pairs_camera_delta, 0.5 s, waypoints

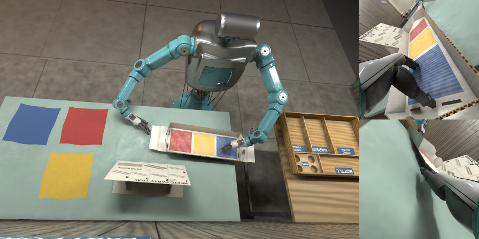R -291 54 1387, 1 59 81, 83 45 -34, 30, tips 56 104 74, 27 143 97, 4 153 102. L 351 197 1357, -19 48 86, 96 -11 28, 96, tips 15 13 123, 21 -106 124, 4 -106 125. Base. Camera 2076, 13 -42 -90

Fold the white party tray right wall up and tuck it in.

R: position x=+26 y=+2 z=+0 grip=+1 index index_x=+0 index_y=+0 index_z=+0 middle middle_x=+0 middle_y=+0 middle_z=+0 | L: position x=-1 y=+1 z=+4 rotation rx=+0.1 ry=-0.5 rz=+0.3 grip=-7 thumb thumb_x=+0 thumb_y=-7 thumb_z=+2 index index_x=+0 index_y=+0 index_z=+0 middle middle_x=+0 middle_y=+1 middle_z=+1 | base forward=+0 left=+0 turn_left=+0.0
